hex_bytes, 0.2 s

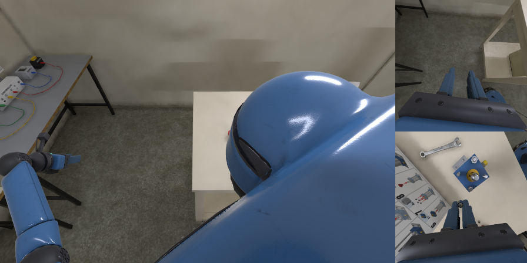R 500 671 584, 0 100 0, -50 0 -87, 12. L -520 670 380, 9 82 56, 99 0 -16, 30. Base. Head -48 52. Camera 876, 0 79 62, 100 0 0

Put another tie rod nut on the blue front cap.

9AD82481B7FE7FF8A2FFF800800800800800800AD4800800800800800
